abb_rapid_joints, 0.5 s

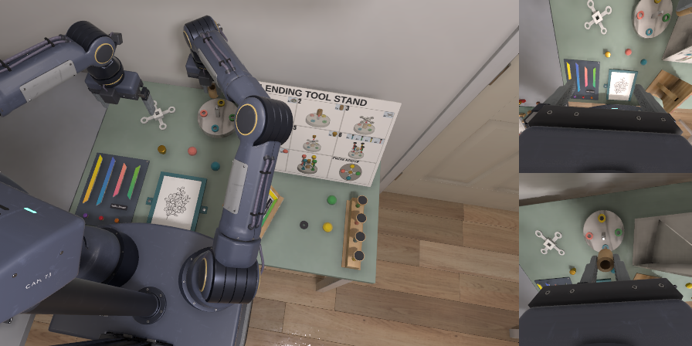R joints -8 57 27 60 -41 80 39, 584 -37 201, -1 0 -100, -2 -100 0, 28. L joints -23 18 0 95 -19 76 28, 426 133 311, 0 0 -100, 0 -100 0, 110. Torso joints 542. Base. Camera -9 -276 1105, 36 6 -93, 17 -99 0
T_ROB_R: MoveAbsJ [-8.3,56.9,26.8,60.0,-41.0,80.1,39.0], vmax, fine, tool0;
T_ROB_R: g_MoveTo 27.9;
T_ROB_L: MoveAbsJ [-22.6,17.8,-0.4,94.5,-19.0,76.3,28.1], vmax, fine, tool0;
T_ROB_L: g_MoveTo 110.0;
Set_torso [542.4];
Set_base [0.0,0.0,0.0];

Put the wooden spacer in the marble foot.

T_ROB_R: MoveAbsJ [-8.5,59.4,26.1,58.5,-41.5,78.5,38.8], vmax, fine, tool0;
T_ROB_R: g_MoveTo 22.0;
Set_base [0.2,0.1,0.0];
